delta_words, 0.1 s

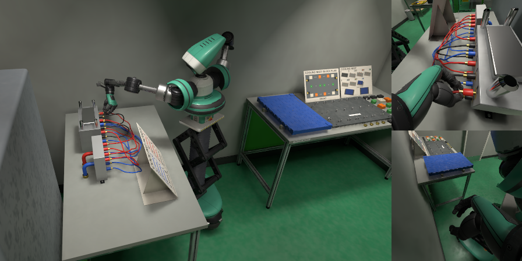R 108 953 2157, 8 87 48, 91 13 -39, 29, tips 15 25 124, 24 69 125, 6 68 125, -10 40 66, -21 39 59. L -565 1115 1800, -42 87 -26, -72 -15 68, 5, tips 14 -30 125, 23 -49 125, 6 -51 126, -10 -40 62, -21 -40 56. Base. Camera 2093, 4 56 83, 100 -8 0

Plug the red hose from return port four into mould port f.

R right 0 close 1t500500500i500501500m500500500r500500500l500500500 L left 2 near 1 tipaway 0 close 5t503483495i498507497m499508496r500500498l500500498 B500500500
